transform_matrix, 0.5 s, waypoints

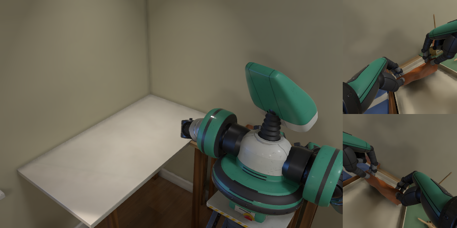R 511 -51 99, 27 31 -91, 94 12 32, 0, tips 15 41 122, 24 56 124, 6 56 124, -10 43 56, -22 41 51. L 510 65 100, 28 -31 -91, -94 10 -32, 0, tips 17 -42 123, 23 -57 125, 6 -57 124, -10 -43 56, -22 -42 51. Base. Camera -850 -263 1072, 67 53 -51, 62 -79 0
right matrix: -0.212 0.938 0.273 0.511 0.943 0.123 0.309 -0.051 0.257 0.323 -0.911 0.099; gripper: 0.000; thumb: 0.015 0.041 0.122; index: 0.024 0.056 0.124; middle: 0.006 0.056 0.124; ring: -0.010 0.043 0.056; little: -0.022 0.041 0.051
left matrix: -0.190 -0.941 0.280 0.510 -0.946 0.099 -0.309 0.065 0.263 -0.324 -0.909 0.100; gripper: 0.000; thumb: 0.017 -0.042 0.123; index: 0.023 -0.057 0.125; middle: 0.006 -0.057 0.124; ring: -0.010 -0.043 0.056; little: -0.022 -0.042 0.051
base: 0.000 0.000 0.000

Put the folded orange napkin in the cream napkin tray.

right matrix: -0.208 0.952 0.223 0.490 0.944 0.136 0.300 -0.052 0.255 0.273 -0.928 0.080; thumb: 0.016 0.051 0.119; index: 0.023 0.051 0.122; middle: 0.006 0.051 0.122; little: -0.021 0.042 0.052
left matrix: -0.194 -0.954 0.230 0.488 -0.944 0.118 -0.307 0.065 0.266 -0.276 -0.924 0.079; thumb: 0.017 -0.052 0.119; index: 0.022 -0.051 0.123; middle: 0.006 -0.052 0.122; ring: -0.010 -0.043 0.055; little: -0.021 -0.041 0.051
